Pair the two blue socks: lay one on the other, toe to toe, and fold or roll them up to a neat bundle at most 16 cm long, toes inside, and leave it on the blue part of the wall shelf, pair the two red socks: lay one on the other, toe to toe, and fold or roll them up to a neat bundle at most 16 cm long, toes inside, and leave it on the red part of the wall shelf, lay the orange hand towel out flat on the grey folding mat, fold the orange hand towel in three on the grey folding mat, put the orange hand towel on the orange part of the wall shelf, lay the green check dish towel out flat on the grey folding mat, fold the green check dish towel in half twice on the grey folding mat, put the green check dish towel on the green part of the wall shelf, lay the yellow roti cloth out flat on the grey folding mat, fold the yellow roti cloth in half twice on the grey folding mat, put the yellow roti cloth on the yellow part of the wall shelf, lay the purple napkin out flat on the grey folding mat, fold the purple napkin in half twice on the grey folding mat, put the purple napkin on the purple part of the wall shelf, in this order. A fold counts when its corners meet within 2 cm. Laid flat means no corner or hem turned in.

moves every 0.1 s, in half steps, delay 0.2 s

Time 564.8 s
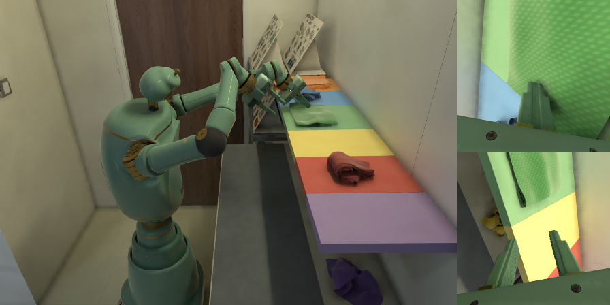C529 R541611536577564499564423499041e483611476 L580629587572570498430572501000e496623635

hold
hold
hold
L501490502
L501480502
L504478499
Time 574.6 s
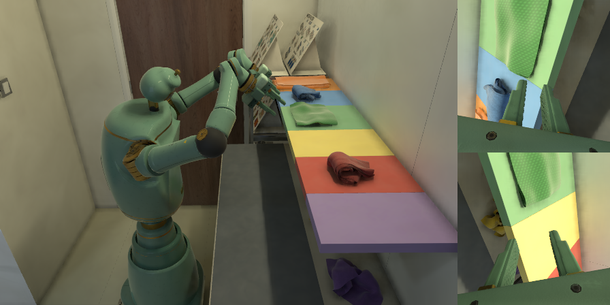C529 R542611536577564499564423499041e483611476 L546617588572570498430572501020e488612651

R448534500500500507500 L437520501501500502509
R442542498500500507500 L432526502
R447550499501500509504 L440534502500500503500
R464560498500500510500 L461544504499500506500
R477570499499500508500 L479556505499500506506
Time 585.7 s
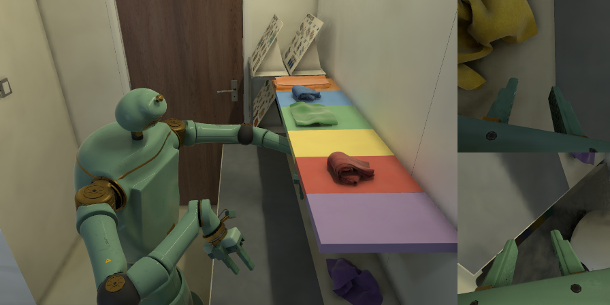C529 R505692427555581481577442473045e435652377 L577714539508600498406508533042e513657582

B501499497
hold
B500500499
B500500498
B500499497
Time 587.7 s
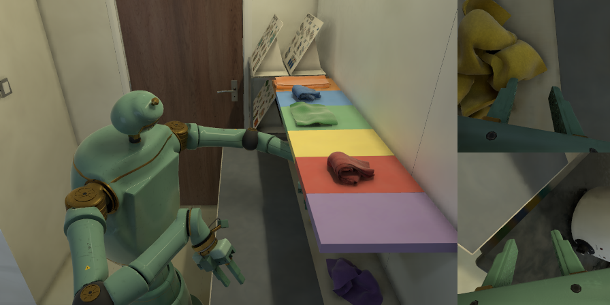C529 R498692416553582477575442468045e425652372 L578714522507600497409508540042e517657570

hold
hold
L495504494501502502500
L491510487502504503500
L491516484502506506500
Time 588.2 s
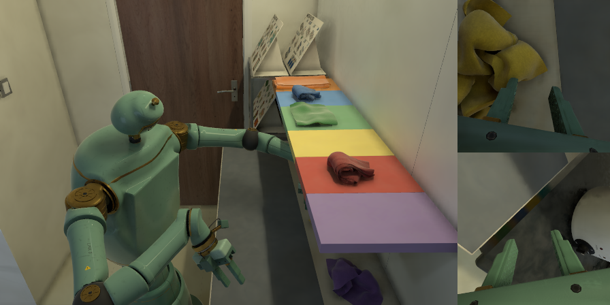C529 R498692416553581477575442468045e425652372 L578715522507600497409507540042e518657570

L492520486502506506503
L494522492503504505503
L496522498503504505495
L496522501
L498522501
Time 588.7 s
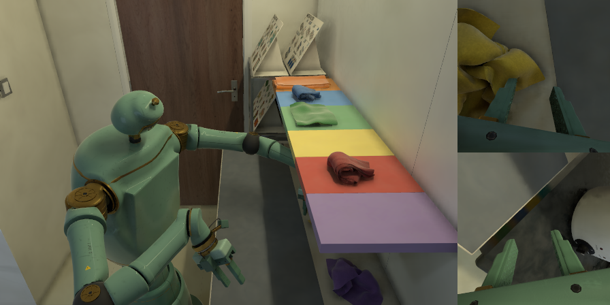C529 R498692416553581477575442468045e425652372 L576720519501600500411501545040e518660564

L501520502
L499518498
L499510498
hold
hold
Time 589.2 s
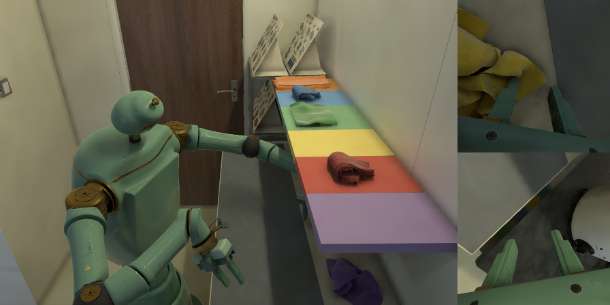C529 R498692416553581477575442468045e425652372 L576726519501600500411501545040e518662563

L498500501
L498502501
L500504500
L500506500
L499506498
L498506501
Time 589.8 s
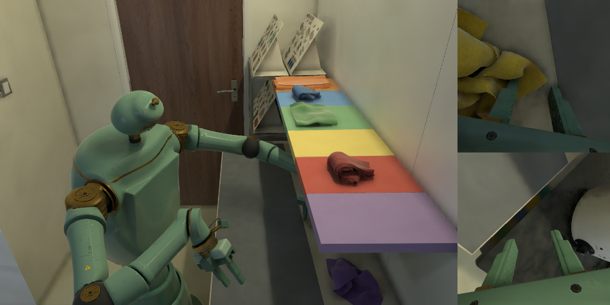C529 R498692416553581477575442468045e425652372 L576727519501600500411501545040e517663563

L498508501
hold
L498506501501500502495
L500506500
L500506500501500502494
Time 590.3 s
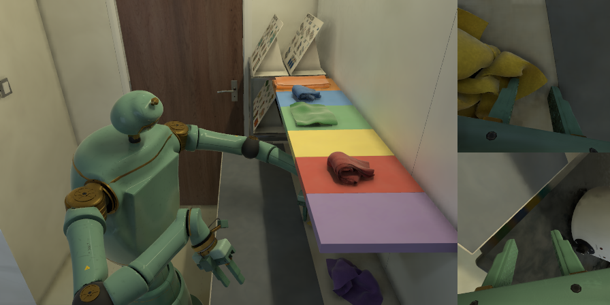C529 R498692416553581477575442468045e425652372 L576727519502600499411502545035e517663563

L500506500
L502508499501500502494
L502506499
L502506499501500502494
L503506500
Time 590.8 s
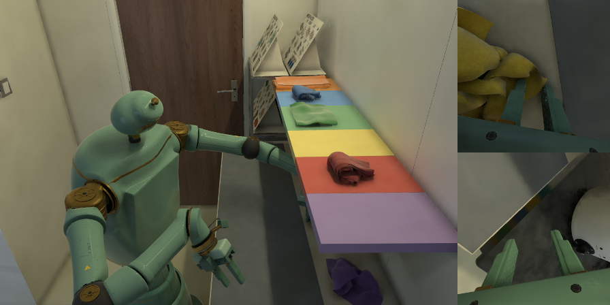C529 R498692416553581477575442468045e425652372 L577727518502600499411502545023e518663561

L503506500501500502494
hold
L502508499500500500497
L503506500
L503506500501500502497
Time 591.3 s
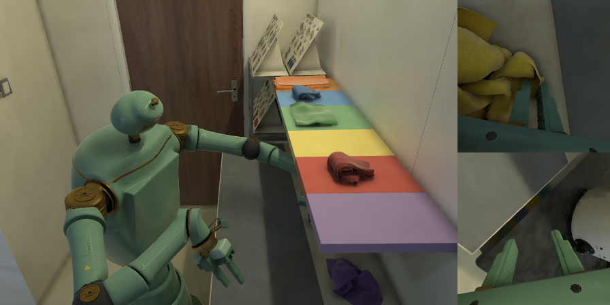C529 R498692416553581477575442468045e425652372 L578727518502600499411502545005e518663560

hold
L502506499
hold
hold
hold
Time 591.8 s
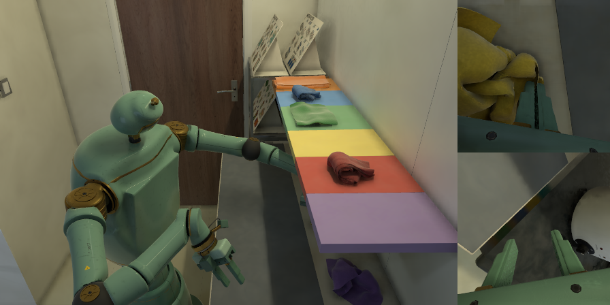C529 R498692416553581477575442468045e425652372 L579727517501600499411502545002e518663558

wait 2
L495492503499500496500
L489478505496500491500
L483468507493500487500
L477466506495500489500
L474468504494500492500
L471470504494500492500
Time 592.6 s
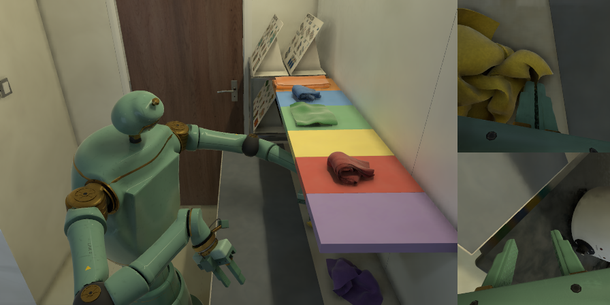C529 R498692416553581477575442468045e425652372 L576722519509600496411510545002e517661571

L464470504494498492500
L455470503494498492500
L452470502496498491500
L451470503496498491500
L455470503495498494500
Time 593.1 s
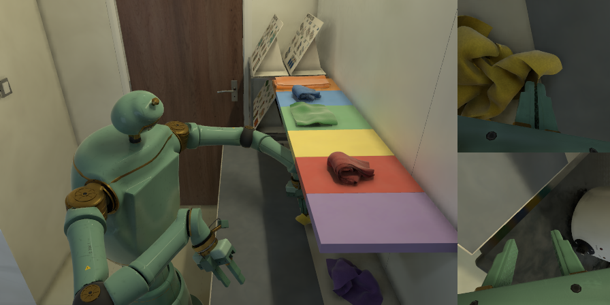C529 R498692416553581477575442468045e425652372 L566713519518598491412520543002e513659585

L458470503495498494500
L460468502495498494500
L460466502497498495500
L459466505499498496500
L459464505499498496500
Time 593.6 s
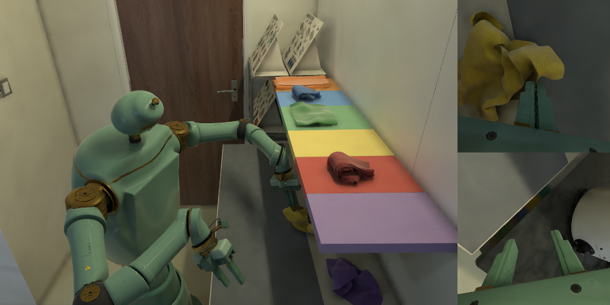C529 R498692416553581477575442468045e425652372 L553704520527596487413530540002e509655594

L460462502498498497500
L462462502498498497500
L467464502
L470466502499498498500
L474466501499498496500
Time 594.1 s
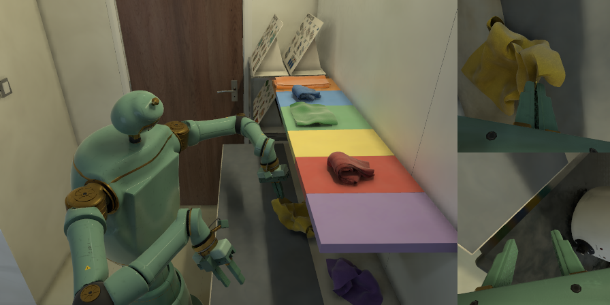C529 R498692416553581477575442468045e425652372 L542694521531594486414534538002e507650598

L477466502499500496500
L477470502499500498500
L477474502499498498500
L486484501
hold
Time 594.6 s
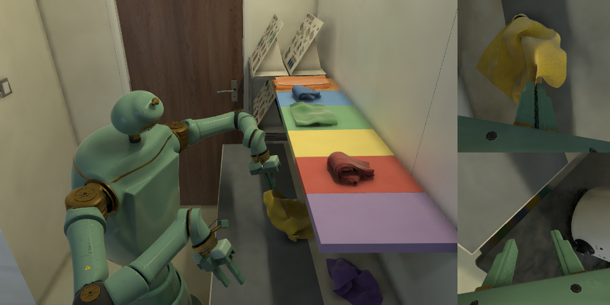C529 R498692416553581477575442468045e425652372 L535685522534593486414537536002e506646600

hold
hold
hold
hold
hold
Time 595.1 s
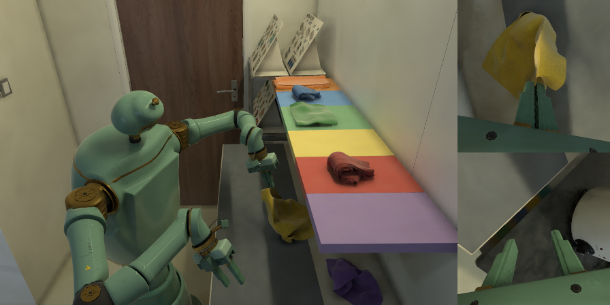C529 R498692416553581477575442468045e425652372 L535685521534593486414537536002e506646600

hold
hold
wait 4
L499498496 B500500501
L501498492499502498500 B499500503
L503498488 B498500506
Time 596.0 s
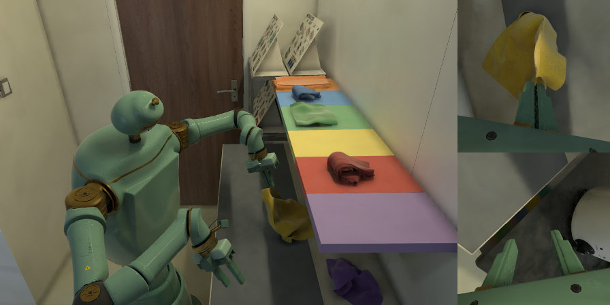C529 R499692416553581477575442468045e425652372 L535685521534593486414537536002e506646600

L504498485500504500500 B498500508
L506500478500504500500 B497501510
L507500473500504500500 B496501512
L508498470499506498500 B496501513
L508498467499508498500 B496501515
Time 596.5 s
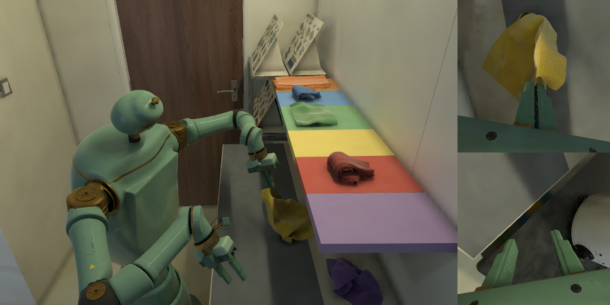C529 R500692420554582479576442471045e428652374 L535685521534593486414537536002e505646599

L510500463500508500500 B495500517
L512500459500508500500 B494500519
L511498457499508498500 B494501520
L512498455499508498500 B494501521
L515498452499508498500 B494501521
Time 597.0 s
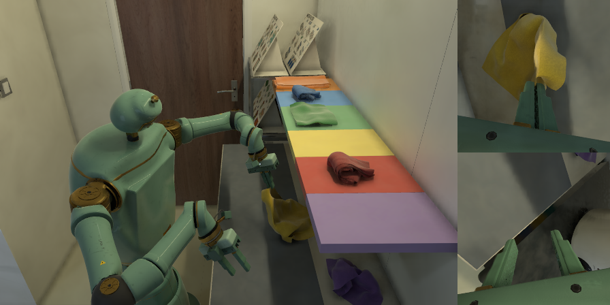C529 R503692428555581483578442476045e435652377 L535685521534593486415537537002e501647599

L514498451499508498500 B494501522
L513498449500510500500 B493501523
L513498449500510500500 B493501523
L513498449499510498500 B493501523
L514498448499510498500 B493501523
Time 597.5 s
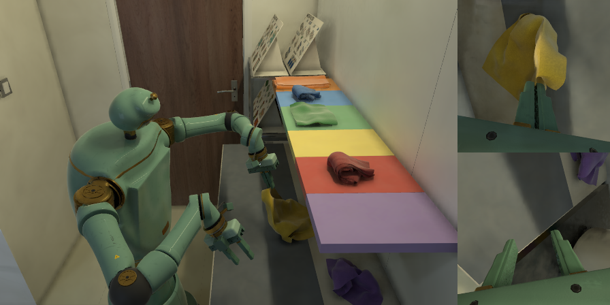C529 R507692440557581488580442483045e443652382 L535685521534593486414536537002e496648597

L514498451499508498500 B494501523
L514498451499508498500 B494501522
L513500453500508500500 B493501521
L513500456500508500500 B494501520
L510498459499508498500 B495501519
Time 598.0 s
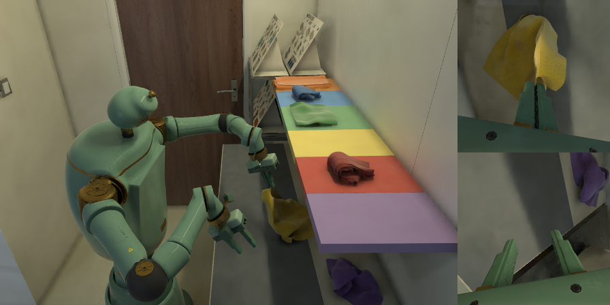C529 R509692451557582493581442490045e450652388 L535685520534593486414536537002e490648594

L511500460499508498500 B495501518
L510498466499506498500 B495501517
L508498467499506498500 B495501515
L506498471500506500500 B496500513
L505498477500504500500 B497500511
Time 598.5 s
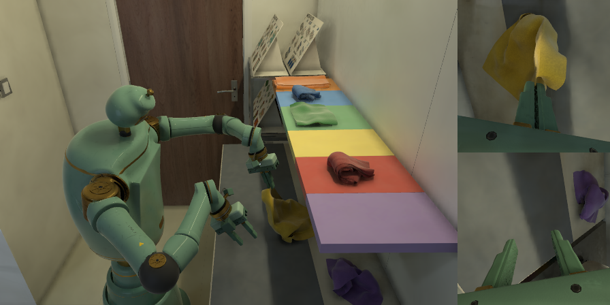C529 R510692460558581496581442495045e455652393 L535685521534593485415537537002e485649592

L506498481 B497500509
L504498485499502498500 B498500507
L500498490 B499501505
L501500494500502500500
hold
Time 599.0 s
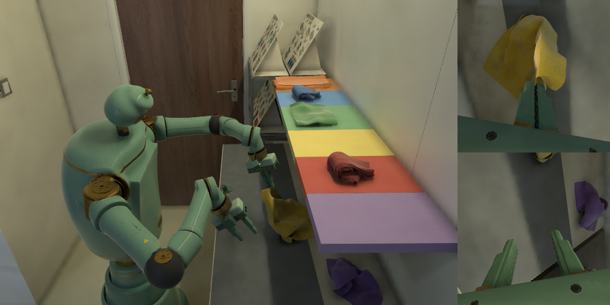C529 R510692464558581498581442498045e458652396 L535685521534593485415537536002e482649591

hold
hold
hold
hold
hold
R495498506508504497500
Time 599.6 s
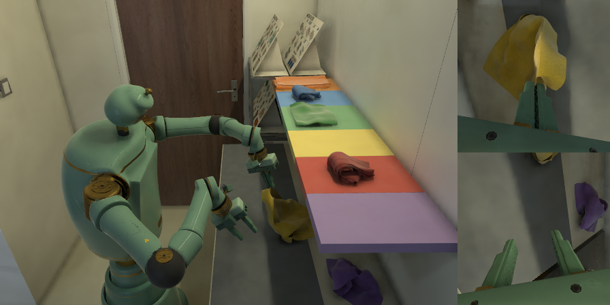C529 R510692464558581499581442498045e458652396 L535685520534593485415537537002e482649591

R492498513517508493500
R490498517521510492500
R488498518523510491500
R490498520525510490500
R490498520525512490500
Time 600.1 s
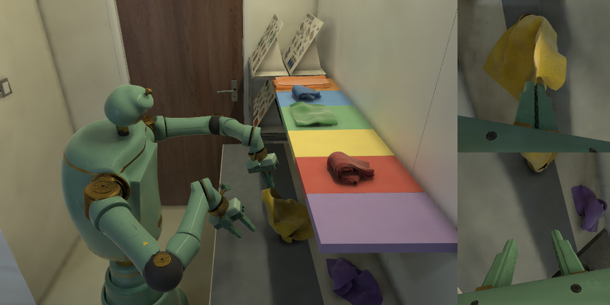C529 R508692468564577507576438481045e456655395 L535685520534593485415537537002e482649591

R490498524525512490500
R491498529526512489500
R491498529527512490500
R492498530529512489500
R494498529529514489500
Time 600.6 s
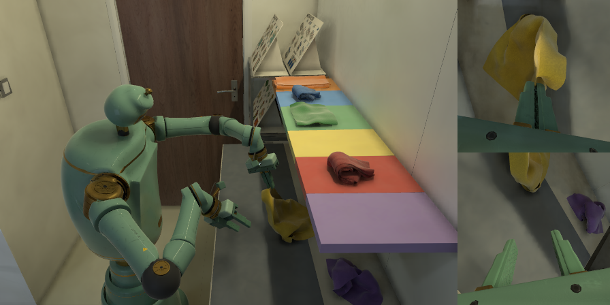C529 R506691474571568516568439459045e454661395 L535685521534593485415537537002e482649591

R493498532531514488496
R496498535529514486500
R497498537529514486500
R497498537531514488500
R498498538531514488500
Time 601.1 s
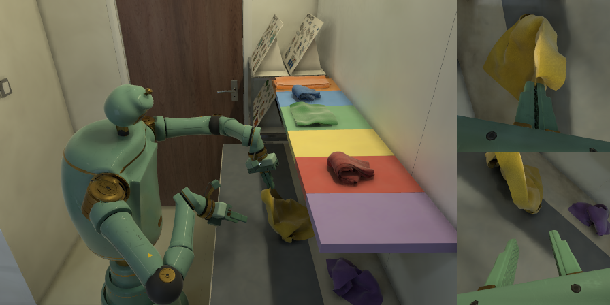C529 R505691484581553523553447434041e455672399 L535685520534593485415537537002e482649591

R502498538529514486500e506544535
R504500536528514487500
R504500539529514489500
R504500539529512489500
R504500536528512487500
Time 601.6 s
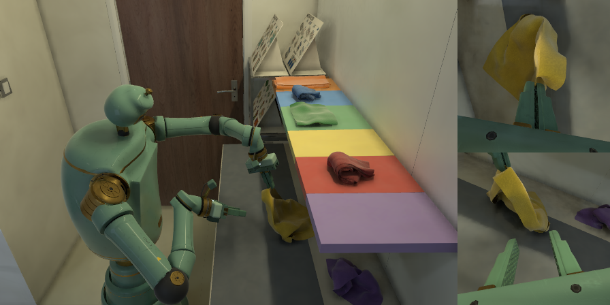C529 R506691494590537524538464415041e456685410 L535685520534593485415537537002e482649591

R506500535526512489495
R507502537525512490500e499532547
R508504539525512490500
R508506539525512490500
R508504539522510489500
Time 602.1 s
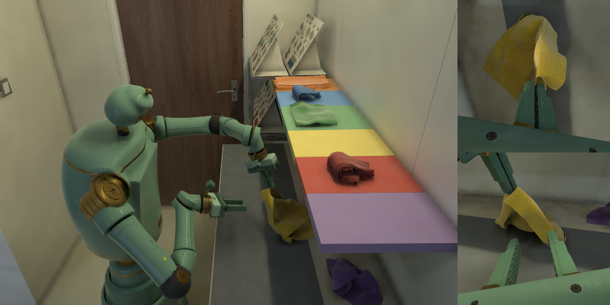C529 R508692506596520520523487404036e455696423 L535685521534593485415537537002e482649591

R510504535520508490500
R509504530519508492503e501514539
R506502518
R502500506503502498496
hold
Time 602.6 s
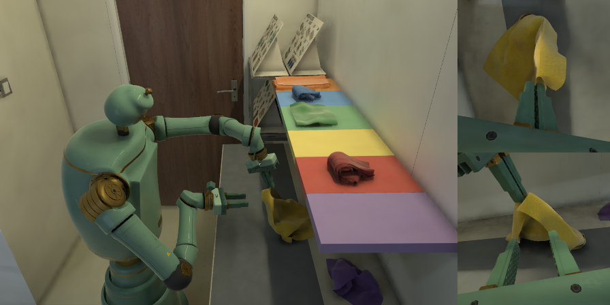C529 R511693514598511515515500401037e454701434 L535685521534593485415537537002e482649591

hold
hold
hold
R496498488493494507500 L497502507500502500500
R497498475487490512500 L496506515501506502500
R499496468482490513500 L493508517501508502500
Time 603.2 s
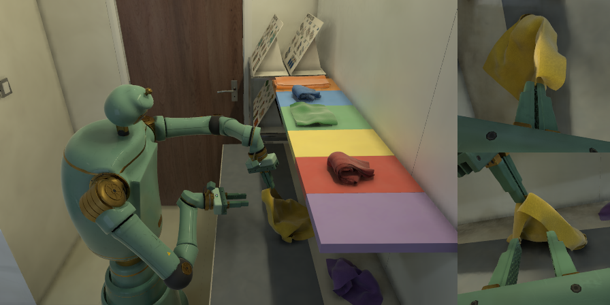C529 R511693513598513516517499401035e455700432 L535685521534593485415537537002e482649592

R501496467481490514500 L491510519501508502500
R499496468482490516500 L490512520501508502500
R499494468480490517500e512466462 L488514521500508503500
R501496470478488518500 L485516520500508503500
R503498470478488518505 L485518523501510502500
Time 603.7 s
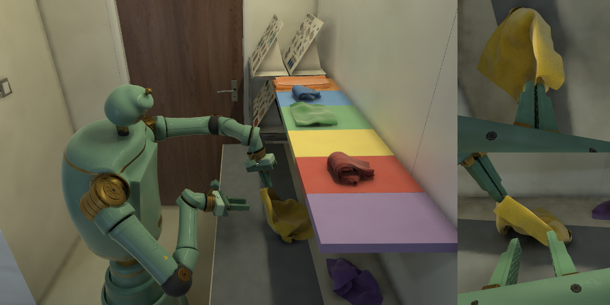C529 R511692503592532523529483406035e457693421 L532689527531594483418535545002e480652597

R502498472478488518500 L481518526501510502500
R503498473478486518500 L479518530501510502500
R506500474476486517500 L478524531501508502500
R509500474474486519500 L475528530501508502500
R511502475475486520500 L469528532501508502500
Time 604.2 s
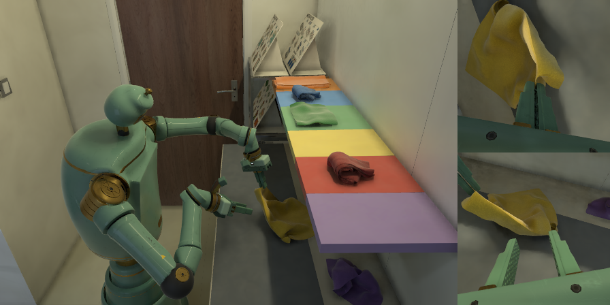C529 R512692496583550525543470415040e459682412 L528694534528594482421534551002e476656606

R513502473475486520500 L461528535501508502500
R514502475475486520500 L455530537501508502500
R518502477475486520504 L452532537501508502500
R519502482475486520500 L451532535500508503500
R519502486475486520500 L451530535501508502500
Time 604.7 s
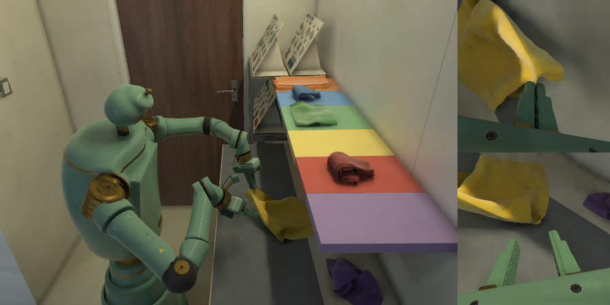C529 R516693488566572520563461432044e463671408 L516704545526595480425533558002e468661618

R519504489475486520500 L452526537501508502500
R518502494477488519500 L454522538501508502500
R518500497480488517500 L451518535501508502500
R519500499482490516504 L452516532501508502500
R520502503481490514500 L452514529501508502500
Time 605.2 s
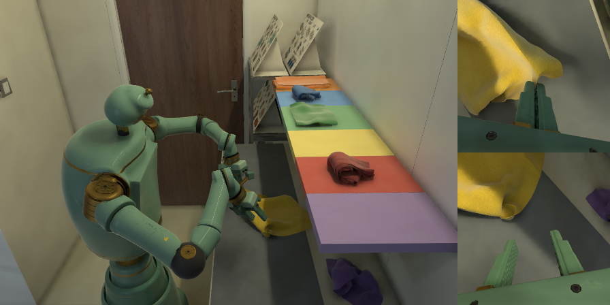C529 R521694486551585511576461449044e469662413 L504710554524595479429532563002e457664629

R519504509481490514497 L453514531501508502500
R520504510482490513500 L453512531500508503500
R517502510484490512500 L455510530498508501500
R517500510484492512500 L457508529500506500500
R515500511484492512500 L457506529501506502500
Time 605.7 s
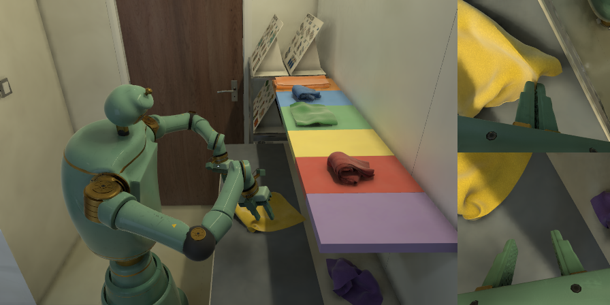C529 R527695488538593499587465465045e476657424 L490714563521595477434531569002e444663639

R517500513485492510500 L460506526501506502500
R514502512488492511500 L466506522501506502500
R507500507 L479504512
hold
R500500500499500498500
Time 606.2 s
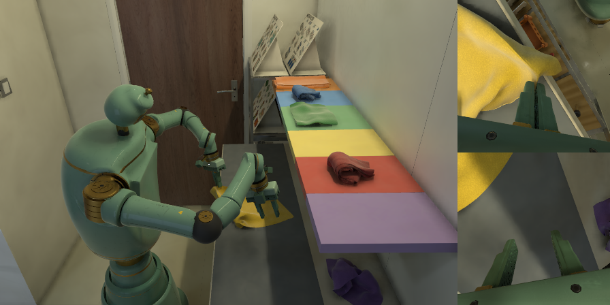C529 R531695491529595491591469474045e479654434 L482715568520595477437530572002e435659644

R500500500
hold
R499500498 L500496500499498498524
R502508496501492504500 L497486500499496498500
R505516497500484507500 L497472502497492500516
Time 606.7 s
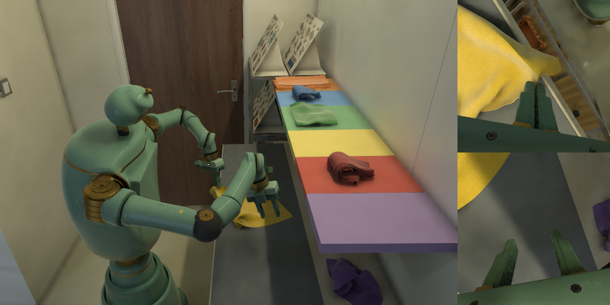C529 R531696491530595491591469474045e479654434 L482715568520595477437530571019e434659644

R504520495500480510500 L503452508497484500500
R504520495500478510500 L510440510497478500500
R504526495498476511500 L515446511494472499500
R505528497499474513500 L518458512493468497504
R505530497501472514500 L521466512493466497500
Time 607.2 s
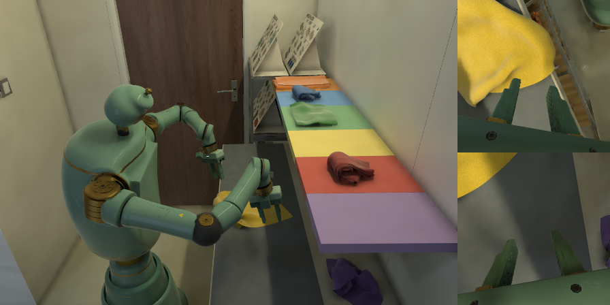C529 R533702490521598496598479495045e479658434 L484702571526594478424534555039e433654646

R503530493499472513500 L521470512492466499500
R504530492498470514500 L523468511493466497500
R505530494498470514500 L523466508493468497500
R506528495499472513500 L526470509493470497500
R506526495499474513500 L524472510494470499500
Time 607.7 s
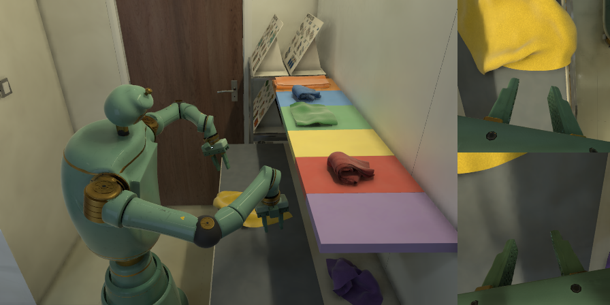C529 R534710488509600499598492520045e479663438 L490694574534592481412538529039e433651646

R505522494499476513500 L523474508494474499500
R503520493500478510500 L520480508496478498500
R500512497 L513490505499486498500
R499502498500496500500 L503496500499496498500
hold
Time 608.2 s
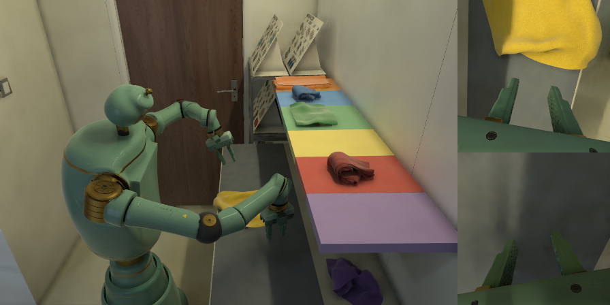C529 R536716487498600499592502540045e479665444 L496688576538591485408540507039e436650645

hold
hold
hold
B501503500
B505513500
B510527500
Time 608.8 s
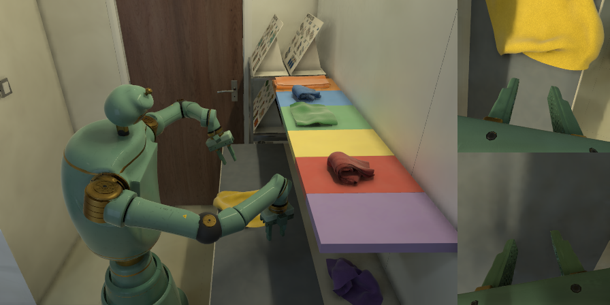C529 R536716487499600499591501540045e479665444 L496688576539591485409540507039e436650645

B515538501
B518547501
B520551501
B520551501
B518547501
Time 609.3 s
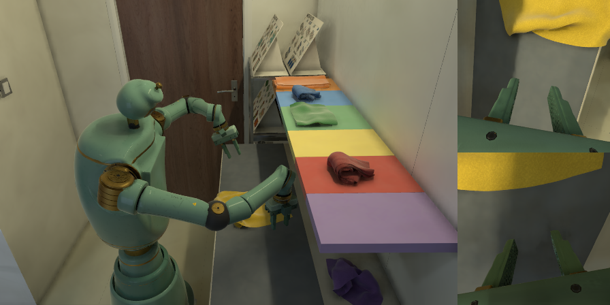C529 R544716506499600499591501541045e488665466 L503688596539591485409540507039e445650667

B515540500
B512529500
B506515500
hold
R497498495
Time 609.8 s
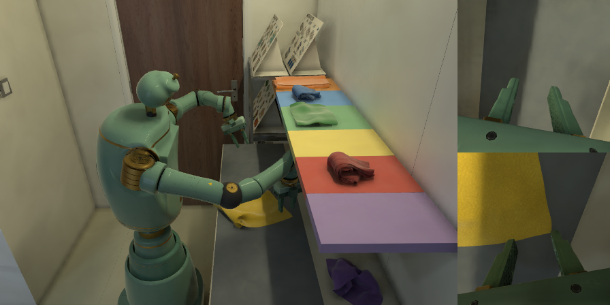C529 R553716528498600499591502541045e496665485 L512688618539591484409540506039e452650686

hold
hold
R501512502
R501522502
R501526502
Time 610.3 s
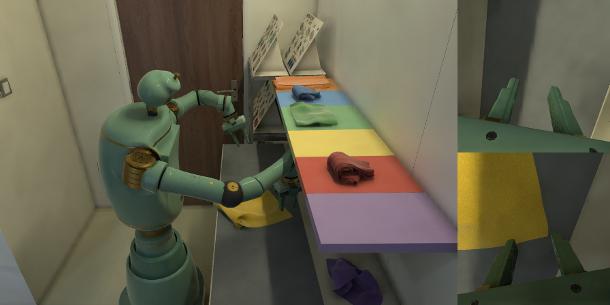C529 R553717528499600499591501541045e496665485 L512688617539591485409540507039e452650686

R502526503
R503524505
R505522504
R504514502
hold
